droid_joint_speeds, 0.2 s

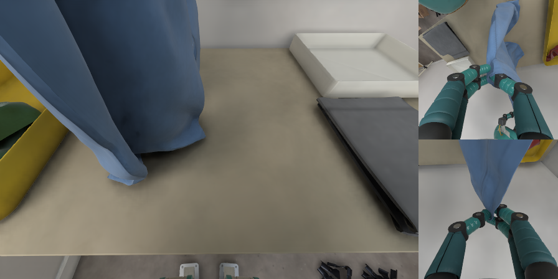R joints 118 34 -76 72 85 -67 -27, 612 68 430, 59 29 -76, -17 96 24, 0, tips 0 -4 146, 12 5 148, -12 2 146. L joints 140 75 -80 134 -59 70 155, 288 70 431, 33 -29 -90, 45 88 -12, 0, tips 0 8 145, 12 -4 145, -12 -2 146. Torso joints 483. Base. Head 0 54. Camera 181 0 248, 58 0 -81, 0 -100 0

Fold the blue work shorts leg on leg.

[0.12, -0.20, 0.09, -0.22, -0.08, 0.09, 0.04, 1.00, 0.000, 0.000, 0.000, 0.000, 0.000, 0.000, 0.000, 0.000, 0.000, 0.06, 0.41, 0.15, -0.04, 0.18, 0.24, -0.27, 1.00, 0.000, 0.000, 0.000, 0.000, 0.000, 0.000, 0.000, 0.000, 0.000, 0.000, 0.000, 0.000, 0.00, 0.00, 0.00]
